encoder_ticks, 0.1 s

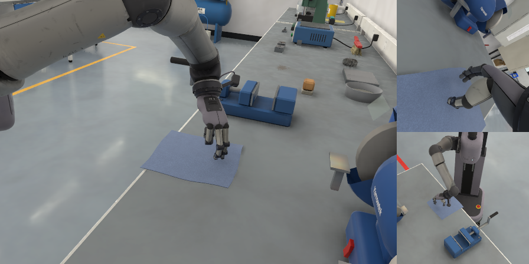R joints 122 17 38 87 109 88 -30, 512 -161 838, 1 1 -100, -19 -98 -1, 50, tips 13 8 104, 20 70 105, 5 70 105, -8 34 56. Torso joints 658. Camera 161 -702 1197, 44 78 -45, 89 -45 8
3437,2241,2486,3032,3291,3053,1711,50,13,8,104,20,70,105,5,70,105,-8,34,56,658

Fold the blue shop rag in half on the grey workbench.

3478,2258,2490,3144,3227,3004,1673,50,13,8,104,20,70,106,5,70,106,-8,34,56,658
